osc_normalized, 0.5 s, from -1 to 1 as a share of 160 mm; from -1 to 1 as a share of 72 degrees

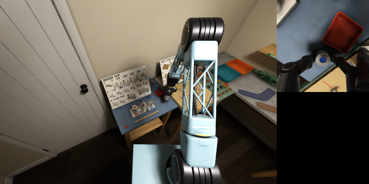R 674 -58 31, 6 -1 -100, 96 -28 7, 34, tips 0 -30 175, 30 108 170, 0 27 178, -30 112 167. Base. Camera 18 204 906, 64 1 -77, 1 -100 0

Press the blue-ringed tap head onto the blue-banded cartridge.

[-0.221, 0.445, 0.373, 0.000, -0.002, 0.404, 0.75, 0.000, 0.000, 0.000, 0.000, 0.000, 0.000, 0.000, 0.000, 0.000, 0.000, -0.064, 0.037, 0.000, 0.000, 0.000]
